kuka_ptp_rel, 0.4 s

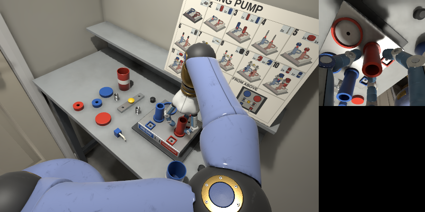R joints -111 -68 -88 104 -68 87 -146, 491 -120 102, 0 -1 -100, -100 -2 0, 43, tips 0 -29 146, 26 15 146, -26 15 146. Torso joints 531. Base. Camera 105 -230 589, 61 32 -73, 54 -84 8

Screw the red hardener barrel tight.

PTP_REL {A1 -0.11, A2 -0.90, A3 0.71, A4 -0.01, A5 -0.66, A6 0.89, A7 -10.50}
GRIP(43.3)
